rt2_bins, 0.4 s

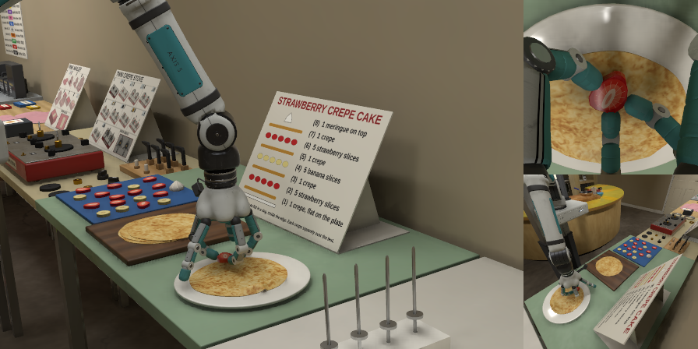R 473 -303 27, 0 0 -100, 45 -89 0, 29, tips 0 -25 133, 104 -34 137, 12 17 133, -13 18 133, -105 -34 135. Base. Camera -314 -1355 544, 62 74 -26, 75 -65 -6

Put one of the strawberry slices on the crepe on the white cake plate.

0 126 125 120 129 128 128 213 128 128 128 128 128 128 128 128 128 128 128 128 128 128 128 128 128 128
